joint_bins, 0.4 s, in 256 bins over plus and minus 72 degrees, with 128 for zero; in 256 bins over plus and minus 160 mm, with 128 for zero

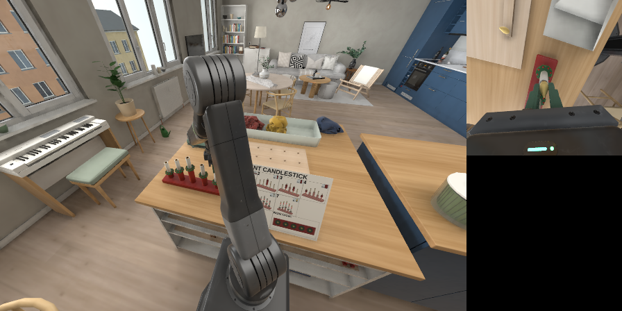R joints -42 35 93 0 51 -69, 445 262 176, 1 0 -100, -94 -35 -1, 17. Torso joints 544. Base. Head 15 40. Camera -87 24 755, 74 19 -64, 25 -97 0

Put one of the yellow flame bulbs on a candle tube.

128 128 128 128 128 210 21 128 128 128 128 128 128
